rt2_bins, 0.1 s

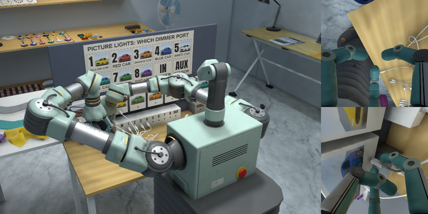R 683 153 133, 63 9 -77, -74 38 -56, 30, tips 0 28 100, 18 10 146, -18 11 147. L 405 284 209, 0 1 -100, 100 9 0, 28, tips 0 22 132, 19 -11 133, -19 -11 132. Base. Camera -667 623 924, 76 -45 -47, -51 -86 0

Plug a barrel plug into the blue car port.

0 126 129 127 128 128 133 200 128 128 128 128 128 128 128 128 128 128 128 128 128 128 128 205 128 128 128 128 128 128 128 128 128 128 128 128
